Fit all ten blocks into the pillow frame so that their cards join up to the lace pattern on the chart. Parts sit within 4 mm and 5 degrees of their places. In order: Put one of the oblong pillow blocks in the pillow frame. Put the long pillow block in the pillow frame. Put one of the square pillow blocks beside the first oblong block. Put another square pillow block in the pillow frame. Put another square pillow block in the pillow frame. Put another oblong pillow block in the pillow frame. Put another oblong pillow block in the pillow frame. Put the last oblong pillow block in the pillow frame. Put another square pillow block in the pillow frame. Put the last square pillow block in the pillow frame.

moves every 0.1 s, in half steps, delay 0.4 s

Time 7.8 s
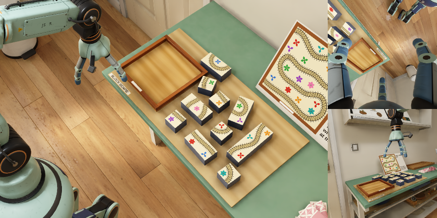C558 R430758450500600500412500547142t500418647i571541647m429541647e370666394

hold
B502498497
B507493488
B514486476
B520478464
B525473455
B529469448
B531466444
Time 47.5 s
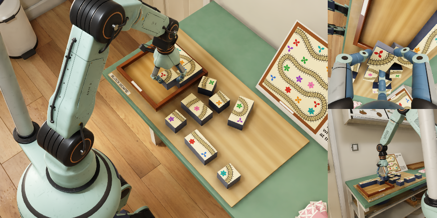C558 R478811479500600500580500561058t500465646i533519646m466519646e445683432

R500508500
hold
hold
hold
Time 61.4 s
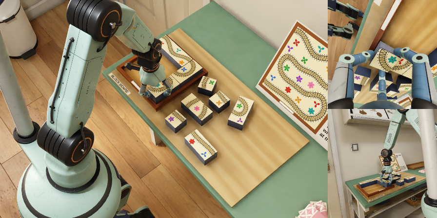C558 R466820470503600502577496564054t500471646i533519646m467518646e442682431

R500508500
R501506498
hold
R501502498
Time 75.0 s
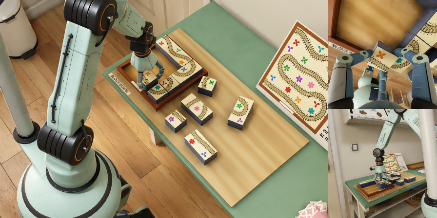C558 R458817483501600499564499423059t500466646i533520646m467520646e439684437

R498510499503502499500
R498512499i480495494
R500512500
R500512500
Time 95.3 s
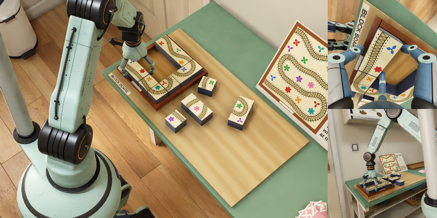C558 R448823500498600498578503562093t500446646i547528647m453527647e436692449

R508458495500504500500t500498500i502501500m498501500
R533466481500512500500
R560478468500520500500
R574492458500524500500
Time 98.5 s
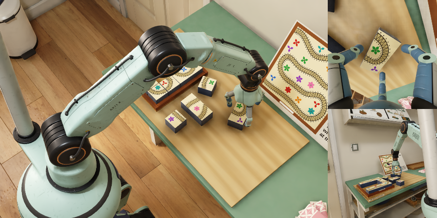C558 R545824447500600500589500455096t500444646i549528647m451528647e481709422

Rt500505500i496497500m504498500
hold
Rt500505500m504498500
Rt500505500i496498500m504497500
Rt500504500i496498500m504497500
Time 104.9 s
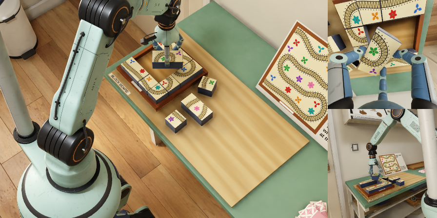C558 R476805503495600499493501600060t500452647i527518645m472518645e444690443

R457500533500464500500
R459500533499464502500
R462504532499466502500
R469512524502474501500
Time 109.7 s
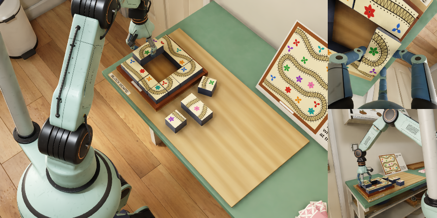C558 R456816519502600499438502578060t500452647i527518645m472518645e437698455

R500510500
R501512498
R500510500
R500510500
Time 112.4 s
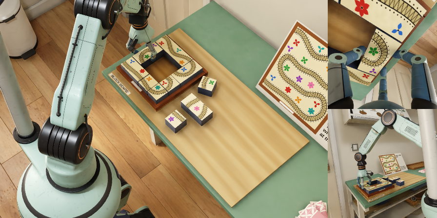C558 R455823520502600500438501578063t500449647i527519645m472519645e437701458

Rt500507500i501500500m499500500
hold
hold
hold
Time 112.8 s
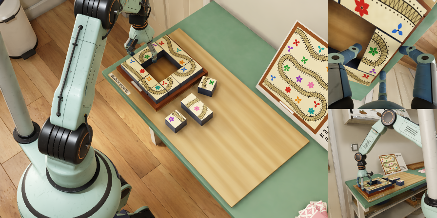C558 R455823520502600500438501578096t500440647i547527646m453527647e437701458

R500496500
R500490500
R500482500
R500472500
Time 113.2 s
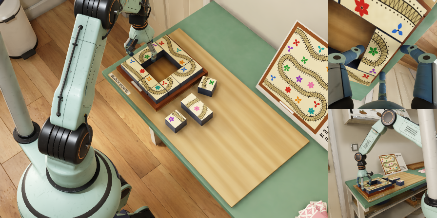C558 R455823520502600500438501578092t500446647i547527646m453527646e437701458

R501462498500502500500
R505458493499506502500t500498500i502501500m498501500
R518468477499516502500
R533478459500528500500t500498500
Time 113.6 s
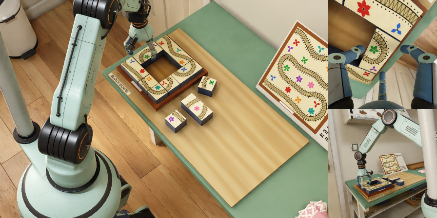C558 R455819520502600500438501578092t500446647i547527646m453527646e437699456

R539490449500534500500
R543498446500536500500
R543500446500536500500
R543500446498536499500
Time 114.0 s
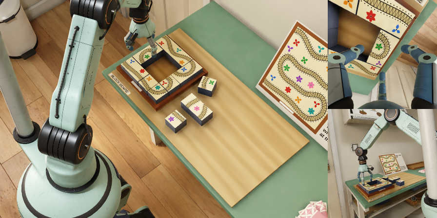C558 R459812515501600500448501585095t500445647i548528646m452528646e438694451

R543500446498538499500
R542502448500538500500
R543500446500538500500
R542500448500536500500
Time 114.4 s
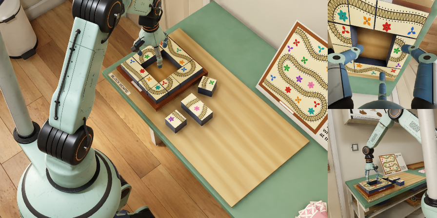C558 R468811503501600500473501596096t500444647i548528646m452528646e442690444

R542500448500536500500
R542500448500536500500
R542500448500536500500
R543500444500538500500
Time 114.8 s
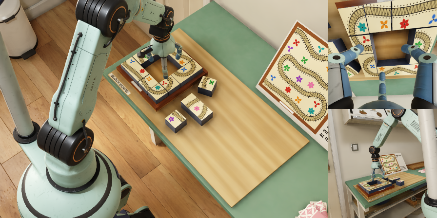C558 R478812491501600500502500600096t500444647i548528646m452528646e445688439

R543500446498536499500
R543500444498538499500
R541500445500536500500
R541500445500536500500
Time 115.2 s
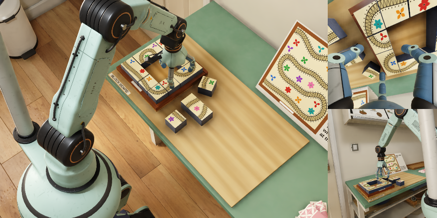C558 R486812481500600500526500597096t500444647i548528646m452528646e448687434

R543500446500538500500
R542502448500536500500
R538512453498532499500
R533524459498528499500
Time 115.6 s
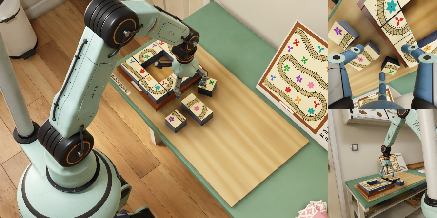C558 R496812467500600500555500583096t500444647i548528646m452528646e453685428

R520536478500516500500
R507542494
R500540500
R500532500
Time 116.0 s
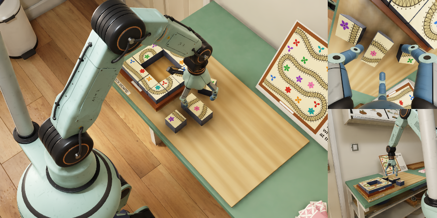C558 R505814457500600500574500567096t500444647i548528646m452528646e457687424

R500522500
R500512500
R500506500
hold
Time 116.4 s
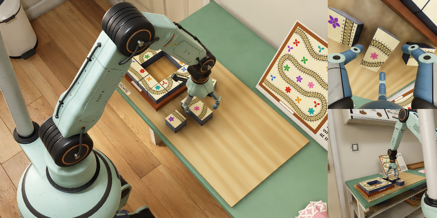C558 R506823456499600500576500565096t500444647i548528646m452528646e462691427

hold
Rt500505500i495497500m505497500
hold
hold
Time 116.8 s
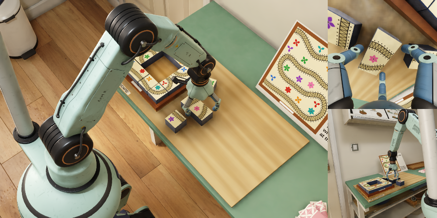C558 R506824456500600500576500566096t500444647i548528646m452528646e463692427

Rt500504500i495497500m505497500
Rt500504500i496497500m504497500
Rt500504500i496497500m504497500
Rt500505500i496497500m504497500
Rt500505500i496498500m504498500
Rt500499500i496498500m504498500
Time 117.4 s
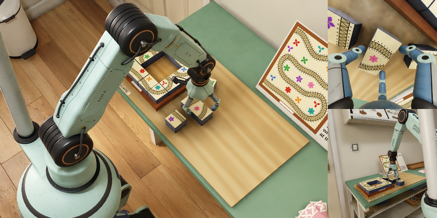C558 R506824456500600500576500566083t500450647i543525646m458525646e463692427

Rt500499500i496497500m499500500
Ri496497500m499500500
Ri496497500
Ri496497500
Rt500503500i498498500m503498500
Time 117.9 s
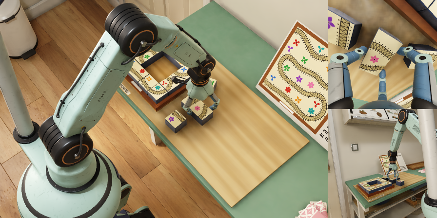C558 R506824456500600500576500566075t500452647i537522646m462522647e463692427

Rt500508499i493495499m509495499
Rt500513498i488492497m514492497
Rt500513498i487491496m513492497
Rt500516497i488490496m510491497
Ri493490497m505491498
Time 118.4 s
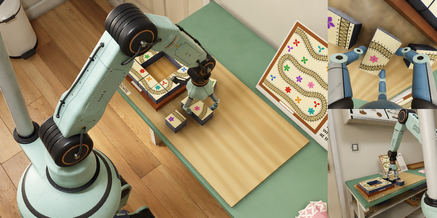C558 R506824456500600500576500566073t500452647i535521647m462522647e463692427

Rt500515498i496489498m502491499
Ri497488498m502490499
hold
R500496500
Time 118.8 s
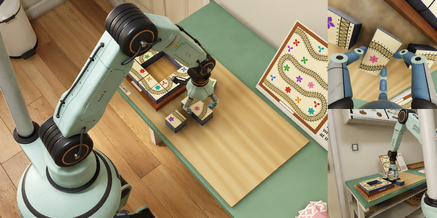C558 R506824456500600500576500566060t500453647i526520645m472520645e463692427

R500492500i498488498m501490498
R500486500
R500478500i499488498m500490499
R498470499
R498464499
R500460500t500516497i500488498m499490499
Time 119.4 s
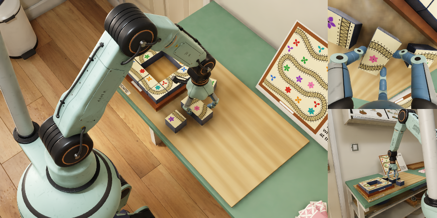C558 R506823456500600500576500566061t500452647i527519645m471519645e462691427

R502458501
R499454502500502500500
R496454505500506500500
R490466515500518500500
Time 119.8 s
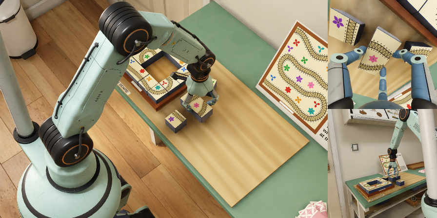C558 R506816456500600500576500566061t500452647i527518645m471519645e458687424

R482482523499530502500
R478492528501534503500
R478498528502534501500
R478500528502536501500
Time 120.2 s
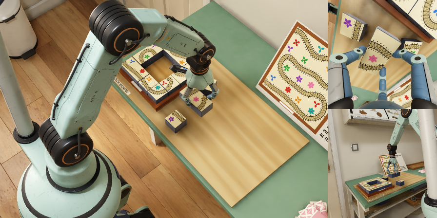C558 R505807457500600500578500562061t500451647i527518645m471518645e453683422

R479500526502536501500
R479500526502534501500
R478498528502536501500
R478498528502534501500
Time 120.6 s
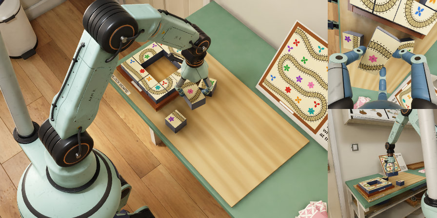C558 R500805463499600501592500540061t500451647i527518645m471518645e451683424

R478500528502534501500
R478500528502536501500
R481500527502536501500
R480500529502534501500
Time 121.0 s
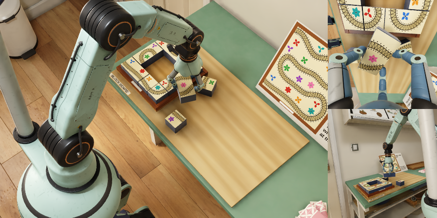C558 R496805469500600502599500514061t500451647i527518645m471518645e449682425

R478500528502534501500
R478500528502534501500
R479498526503536499500
R479498526503536499500
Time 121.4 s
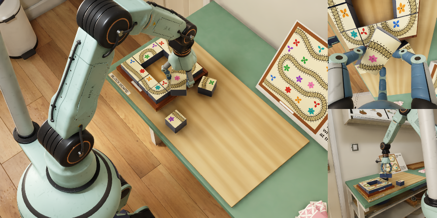C558 R491805475500600503599500487061t500451647i527518645m471518645e448683428

R476500527502536501500
R476502527502536501500
R478500528503534499500
R481498527503534499500
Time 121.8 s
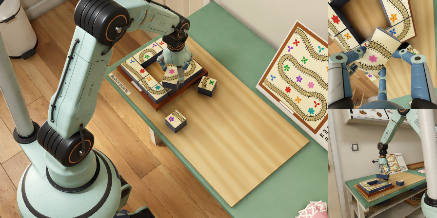C558 R486805481502600504592500461061t500451647i527518645m471518645e445682430

R481500527500532500500
R482506523500528500500
R483510521502526501500
R490516513502518501500
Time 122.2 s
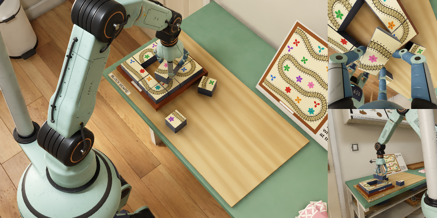C558 R481805487503600505578501438061t500451647i527518645m471518645e443683432

R495520507501508498500
R499516504
R500510500500500500500
hold
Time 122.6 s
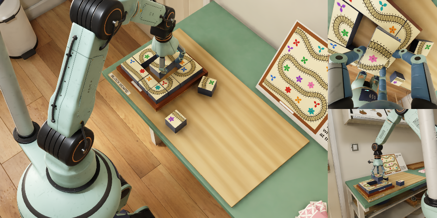C558 R478807492504600505564501423061t500451647i527517645m471518645e443685435

hold
hold
R500502500
R498506499
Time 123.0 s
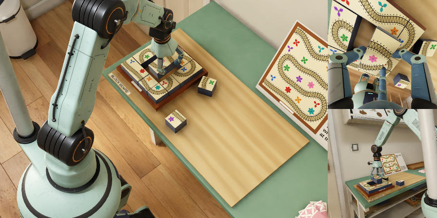C558 R478810493505600505562501422061t500451647i527517645m471518645e444686437

R499508497502502501500i499490499
R501508498
R501508498
R498506499
R496504499
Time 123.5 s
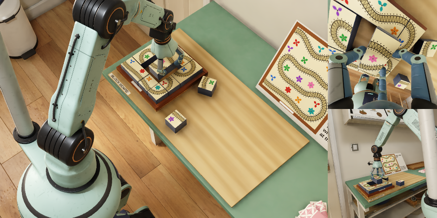C558 R477811492505600505562501422061t500451647i527518645m471518645e444686437

R497502497
R497500497
hold
R498498499
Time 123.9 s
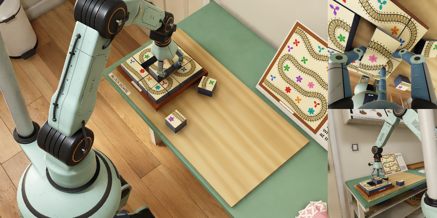C558 R477812492504600506562502421061t500451647i527518646m471518645e444686437

hold
hold
hold
R499500502497500501500
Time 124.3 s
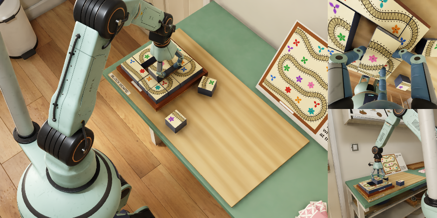C558 R477812492505600506562502421061t500451647i527518646m471518645e444686437

R501502503497498503500
R501504503497498503500
R502504501497500503500
R503502503497500503500
R504504501496500505500
R502506501
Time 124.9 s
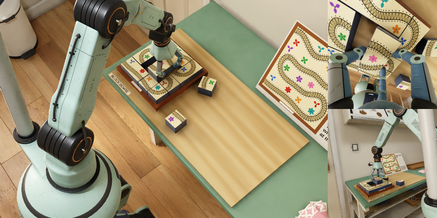C558 R477812492504600504562501422061t500451647i527518646m471518645e444687438

R502506501499500502500
R500508500499500502500
R500508500
R501506503
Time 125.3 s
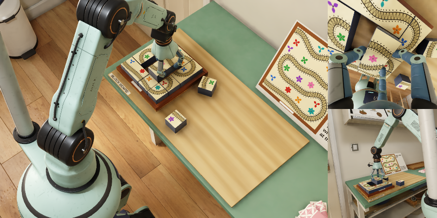C558 R477813492500600501562501422061t500451647i527518646m471518645e446689439

hold
R500502500
hold
hold
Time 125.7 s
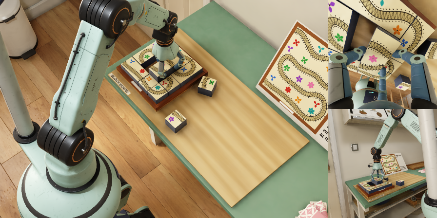C558 R477815492499600501562501422061t500451647i527518646m471518645e446690440

hold
hold
R498500499
R499504497
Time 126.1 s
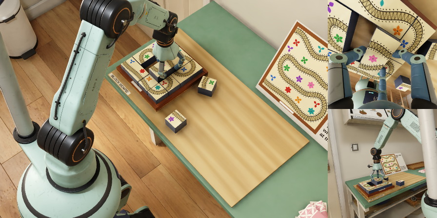C558 R478815492500600501562501422061t500451647i527518646m471518645e447690441

R499508497
R501510498
R501508498
R501508498
R501508498
R503506499
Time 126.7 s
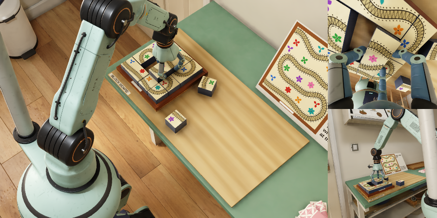C558 R477817492499600501562501422061t500451647i527518646m471518645e447690441

R503504497
hold
hold
hold
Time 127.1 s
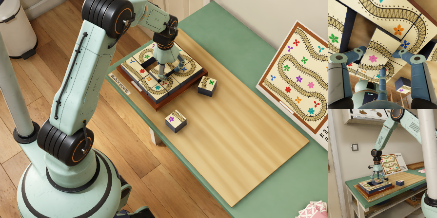C558 R478819492500600501562501422061t500451647i527518646m471518645e448691441

hold
Rt500509499i499496499m500496500
Rt500501500i499500500m501500500
Rt500498500i502501500m498501500
Rt500496500i504501500m496502500
Rt500490500i517507500m484508500
Rt500488499i521509500m482509500
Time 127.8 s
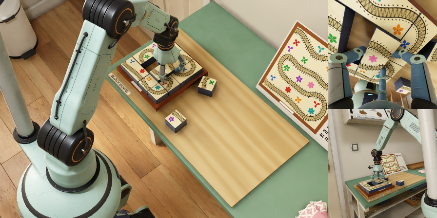C558 R478819491500600501562501422062t500451647i527519646m471519646e448691441

Rt500494500i516507501m486506501
Rt500503500
Rt500507500i502501500m498500500
hold
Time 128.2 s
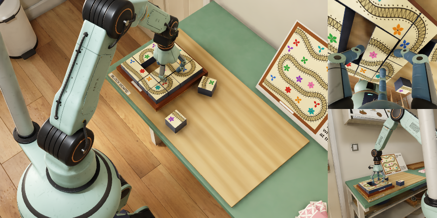C558 R478819491500600501562501422085t500441647i539524646m460525646e448691441

hold
hold
R499498502497500497500
R497496503495500496500
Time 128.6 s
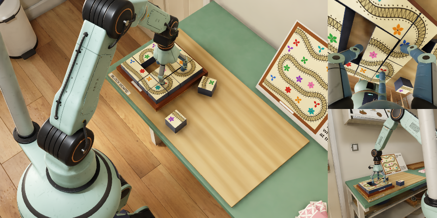C558 R478819491500600501562501422094t500444647i547527647m453527647e448691441

R496496505491500494500
R495498507488500491500
R494502509487500489500
R496504509485500488500
R498506506485500490500
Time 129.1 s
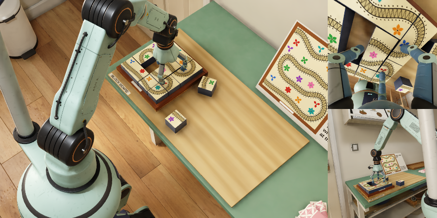C558 R478818492502600498562498422093t500445646i547527646m453527646e447691443

R499506504487500489500
R501506503489500489500
R501506503490500492500
R501504498493500495500
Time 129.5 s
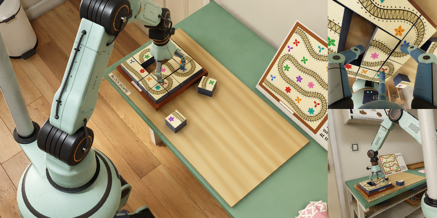C558 R477819493510599488561485423093t500446646i547527646m453527646e445694447

R501502496497500497500
hold
hold
hold
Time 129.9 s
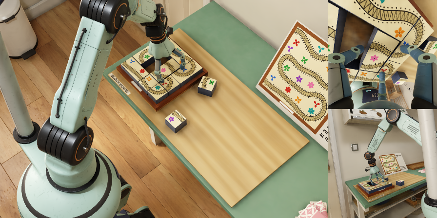C558 R477820493516597480560475424093t500446646i547527646m453527646e444697450

hold
R501500498
R503500497
R503500497
R503500497
hold
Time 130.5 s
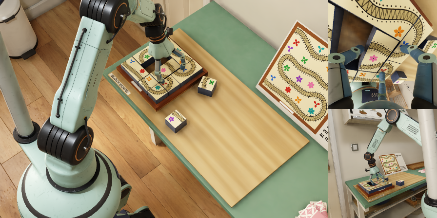C558 R478820493517596480560473424093t500446646i547527646m453527646e444697450

R501500498
R501500496
hold
hold
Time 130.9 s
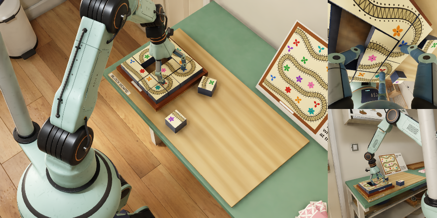C558 R478820492517596480560473424093t500445646i547527646m453527646e444696450

R501500498
Rt500501500
hold
R501500498
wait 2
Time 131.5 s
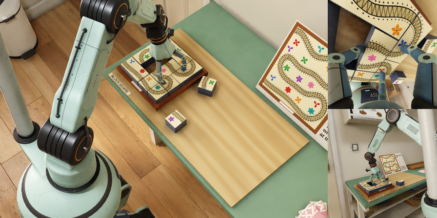C558 R478820491517596480560473424093t500445646i547527646m453527646e444696450

R499498504t500502500
R494496509
R495494507
R497490501
R500482500
R500472500t500499500
R500464500
